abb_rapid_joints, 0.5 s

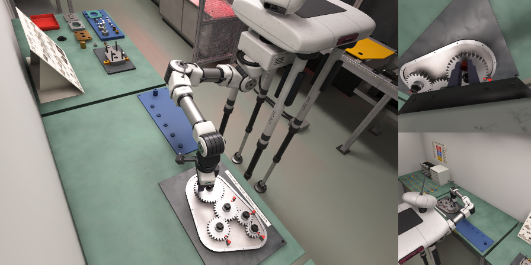R joints 9 105 -91 91 -76 89 -75, 676 330 58, 1 0 -100, -40 -92 0, 15. Torso joints 575. Base. Camera 1021 680 832, -45 -53 -72, -84 53 13
MoveAbsJ [9.3,104.6,-90.5,91.3,-75.8,89.2,-74.6], vmax, fine, tool0;
g_MoveTo 14.5;
Set_torso [574.8];
Set_base [0.0,0.0,0.0];

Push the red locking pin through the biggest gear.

MoveAbsJ [9.3,104.4,-90.7,91.5,-76.0,89.0,-74.5], vmax, fine, tool0;
g_MoveTo 29.5;
Set_base [0.1,0.0,0.0];
